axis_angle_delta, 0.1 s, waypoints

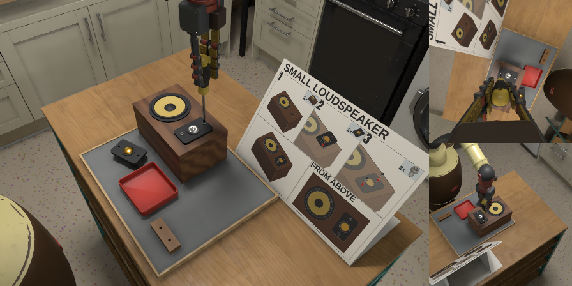R 623 -156 297, -1 0 -100, -99 -13 1, 30. Camera 120 -608 803, 52 43 -74, 64 -77 0

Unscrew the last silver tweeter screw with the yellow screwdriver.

position: 0.1 0.1 -0.2; rotation: 0.01 -0.01 1.00 42.8; gripper: 2.1
